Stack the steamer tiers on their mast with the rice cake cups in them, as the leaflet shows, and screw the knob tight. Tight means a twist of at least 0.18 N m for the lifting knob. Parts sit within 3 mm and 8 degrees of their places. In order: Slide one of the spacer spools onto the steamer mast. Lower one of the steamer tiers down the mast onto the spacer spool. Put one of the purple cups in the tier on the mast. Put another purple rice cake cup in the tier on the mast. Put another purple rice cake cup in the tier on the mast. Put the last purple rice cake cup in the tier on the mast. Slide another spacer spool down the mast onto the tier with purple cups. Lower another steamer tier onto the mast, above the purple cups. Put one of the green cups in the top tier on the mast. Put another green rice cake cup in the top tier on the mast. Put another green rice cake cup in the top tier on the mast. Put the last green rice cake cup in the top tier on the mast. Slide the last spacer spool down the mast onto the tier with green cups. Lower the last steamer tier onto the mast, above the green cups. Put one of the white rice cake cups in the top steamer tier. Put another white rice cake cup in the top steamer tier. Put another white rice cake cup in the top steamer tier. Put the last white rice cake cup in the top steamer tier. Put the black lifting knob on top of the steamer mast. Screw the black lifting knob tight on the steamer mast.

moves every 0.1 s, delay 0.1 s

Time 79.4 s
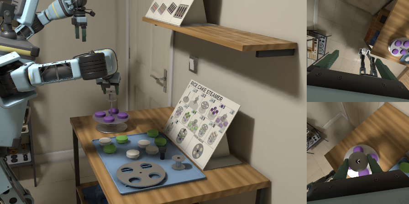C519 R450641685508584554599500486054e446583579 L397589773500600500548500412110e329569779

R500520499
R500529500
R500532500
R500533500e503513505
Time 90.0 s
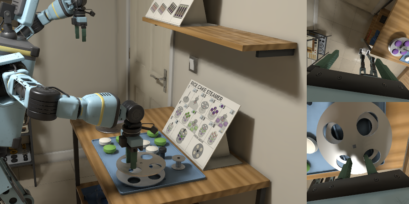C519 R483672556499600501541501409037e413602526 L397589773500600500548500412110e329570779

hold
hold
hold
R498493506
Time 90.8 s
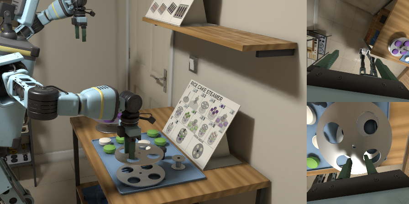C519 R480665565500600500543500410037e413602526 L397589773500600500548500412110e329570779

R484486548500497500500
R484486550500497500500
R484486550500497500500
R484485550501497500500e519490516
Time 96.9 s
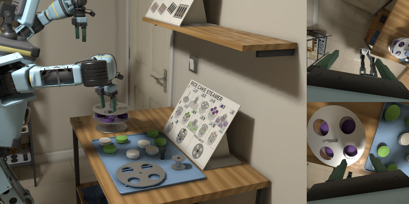C519 R451655659511599513576500436069e447590576 L397590773500600500548500412110e329570779

R519517470509487494500
R520522476510487494500
R521527480511488494500
R521527481511489494500
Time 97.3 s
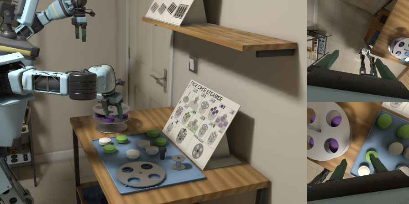C519 R459660646516594530588500452069e439597554 L397590773500600500548500412110e329570779

R519524482510490495500
R515520485508492497500
R509517490505495499500
R505512495502497499500
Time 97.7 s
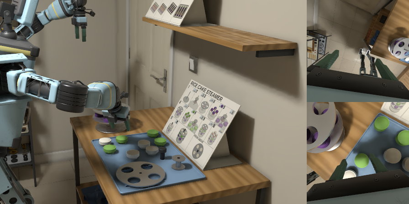C519 R468672638517587546594500466069e432604543 L397589773500600500548500412110e329569779

hold
hold
hold
hold
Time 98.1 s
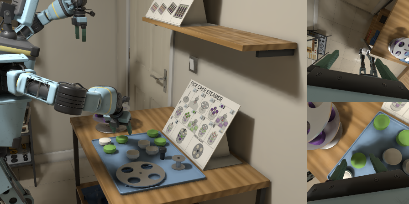C519 R468674638516587547595499468069e431604543 L397589773500600500548500412110e329569779

hold
R499508500
R499515501501500501500
R499518501e504502505
R500515500
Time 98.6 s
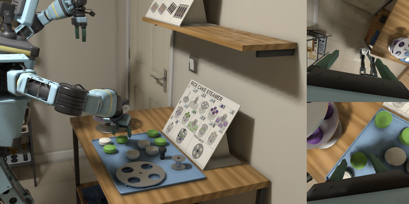C519 R468679638515586548595501468069e432605544 L397590773500600500548500412110e329570779

R500509500
hold
hold
R500500499500500500481
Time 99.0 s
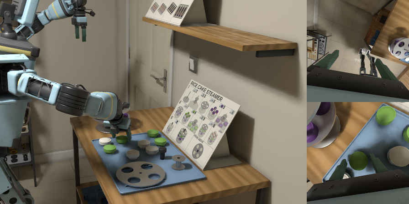C519 R468681638516586548595500468069e433605545 L397589773500600500548500412110e329570779

hold
R500500500
hold
R500499500
R500493500
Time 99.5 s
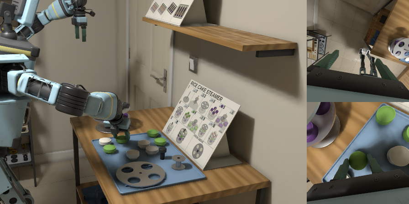C519 R468681638516586548595500468054e433605544 L397589773500600500548500412110e329570779

R500486500
R500481500
R500479500
R500481500
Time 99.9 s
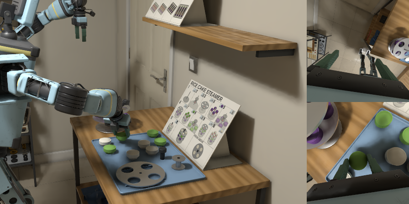C519 R468675638516586548595500468054e431604543 L397589773500600500548500412110e329570779

R500485500
R500493500
hold
hold
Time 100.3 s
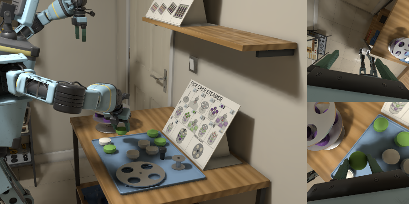C519 R468670638516586548595500468054e431603542 L397589773500600500548500412110e329570779

R500492504
R501483508
R502476517
R503473525
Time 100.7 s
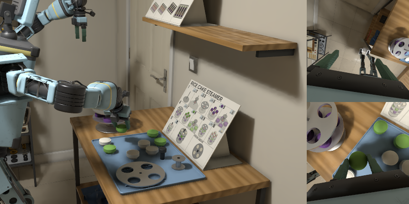C519 R468667639516586548595500468054e431602543 L397589773500600500548500412110e329570779

R504470532499500500500e517486525
R503469537e519484531
R501472542e519485535
R499478545
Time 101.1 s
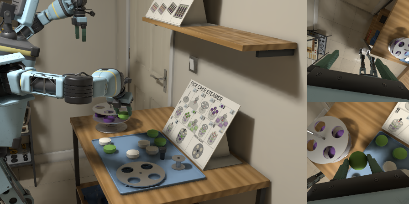C519 R469654652516587547595500468054e438597553 L397589773500600500548500412110e329570779

R498482547
R496487548
R493491549500501499500
R489495548e509491545
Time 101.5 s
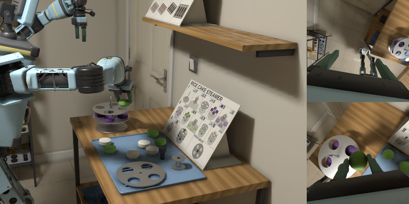C519 R468646673515587547595501468053e446592571 L397590773500600500548500412110e329570779

R482501545e506493542
R475505540e504497538
R472511531e503501531
R474512523
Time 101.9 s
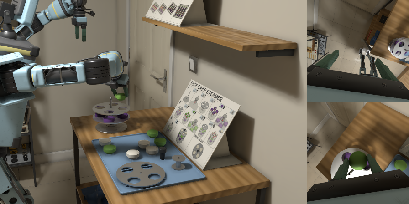C519 R461646692516587547594500467053e449590589 L397590773500600500548500412110e329569779

R481512514500499500500
R489511507
R495508502
hold
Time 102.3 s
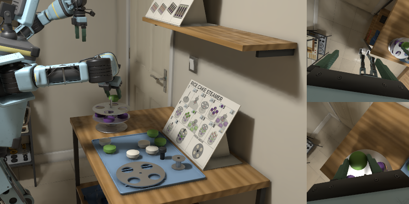C519 R452651699516587547595500468053e449591597 L397589773500600500548500412110e329570779

hold
hold
hold
R501506500
R501512499
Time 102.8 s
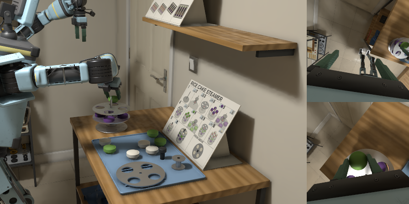C519 R452652699516587547595500468053e449592597 L397589773500600500548500412110e329570779

R500515499
R500513499
R500507500
hold
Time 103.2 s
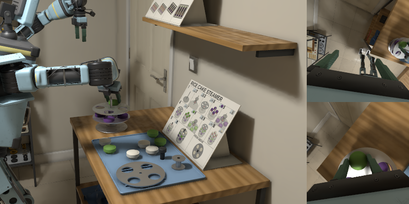C519 R452658699516587547595500468053e450595597 L397589773500600500548500412110e329570779

hold
hold
R500501500500500500515
hold
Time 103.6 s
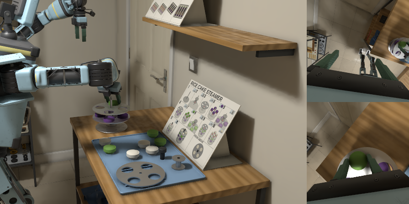C519 R452658699516587547595500468055e450595597 L397589773500600500548500412110e329570779

hold
hold
R500495500
R500486500
R506481496
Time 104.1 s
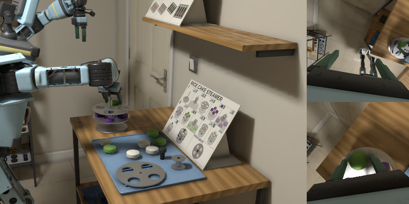C519 R452658699516587547595500468068e450595597 L397590773500600500548500412110e329570779

R518483490
R530489483e499495482
R539497477500501500500e499500478
R543502474e499505478
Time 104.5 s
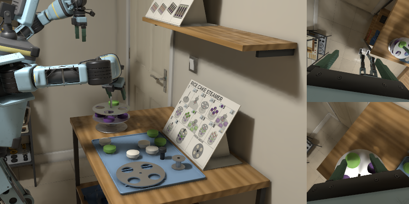C519 R461651694516587547595500468068e449592590 L397589773500600500548500412110e329570779

R543504473e499507479
R542504472501500500500e498507480
R540508471
R538514471
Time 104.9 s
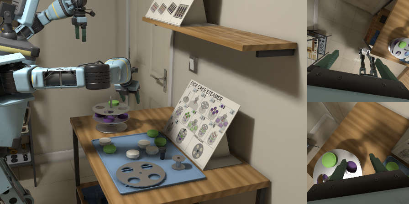C519 R480653682516587547594500467068e448596581 L397589773500600500548500412110e329569779

R534523470
R531526470
R528528469500500500500
R525527470500499500500
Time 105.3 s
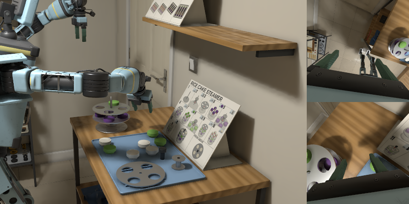C519 R495662669516587547595500467068e447603576 L397590773500600500548500412110e329570779

R523524474
R518519480
R511516488
R505511494
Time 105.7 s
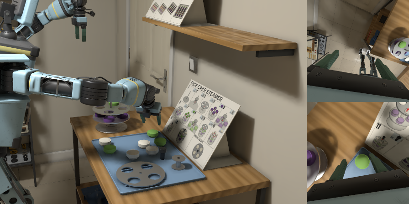C519 R503672658516587547595500468068e447608574 L397589773500600500548500412110e329569779

R502505498
hold
hold
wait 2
R499508501
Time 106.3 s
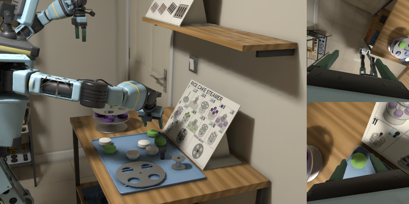C519 R504674657516587547595500468068e447609574 L397589773500600500548500412110e329569779

R498516501
R499519500
R500515500
R500509500
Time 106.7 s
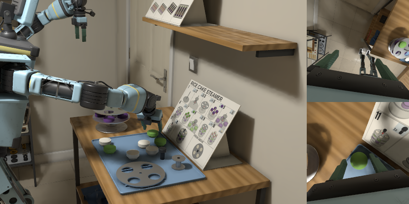C519 R504679658516587547595500468068e447611575 L397590773500600500548500412110e329570779

hold
R500500500
R500500500500500500482
hold
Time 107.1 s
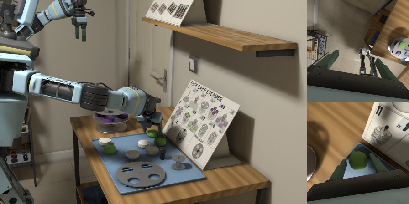C519 R504682658516587547595500468068e447612575 L397589773500600500548500412110e329569779

hold
hold
R500499500
R500494500500500500496e501494499
R500487500e501490498
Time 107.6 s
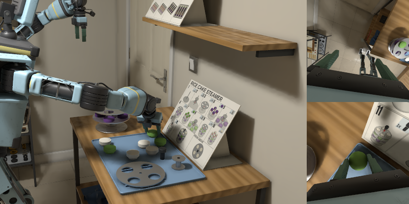C519 R504681658516587547595500468054e447611575 L397589773500600500548500412110e329570779

R500480500
R500477500
R500481500
R500486500
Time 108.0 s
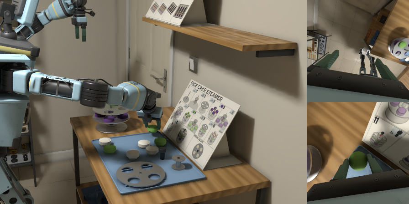C519 R504674658516587547595500468054e447608574 L397589773500600500548500412110e329570779

R500493500
R500498500
hold
hold
R495492501
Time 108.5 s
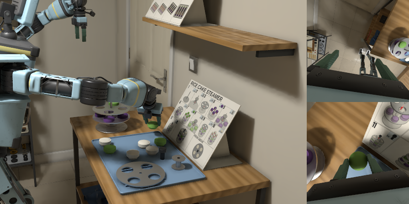C519 R504670658516587547595500468054e447606573 L397589773500600500548500412110e329570779

R489484502
R479478504500501500500
R468477506
R461473509500501500500
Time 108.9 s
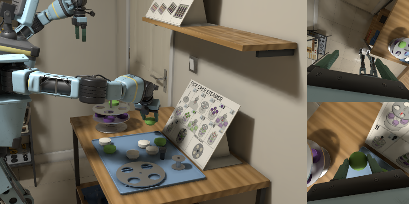C519 R497663659517587547594500467054e445602569 L397589773500600500548500412110e329570779

R458472509500502500500
R455474509
R453479510500501501500e497486494
R452486511e498488497
